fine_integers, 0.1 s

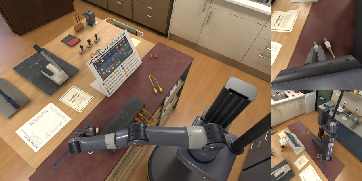R 333 -613 902, -60 -32 -73, -47 88 0, 13. Base. Camera 551 -113 2005, -47 -33 -82, -58 82 0
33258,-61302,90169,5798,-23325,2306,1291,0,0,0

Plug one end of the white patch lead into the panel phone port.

33261,-61390,91736,5788,-23333,2325,0,-21,12,0
